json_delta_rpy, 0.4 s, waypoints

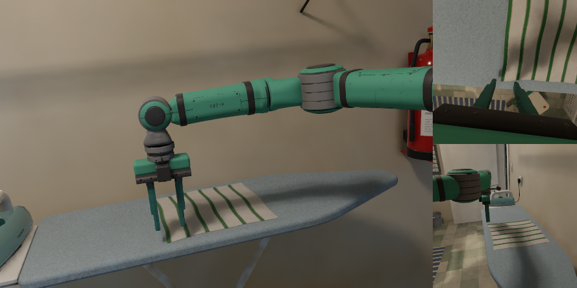R 36 725 932, 0 0 -100, 66 -75 0, 50. Camera -663 149 1354, 83 50 -25, 49 -87 -9

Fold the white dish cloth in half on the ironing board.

{"arm": {"position": {"x": -4.2, "y": 1.5, "z": -24.9}, "rotation": {"roll": -0.1, "pitch": 0.0, "yaw": -1.2}, "grip": 0.19}}
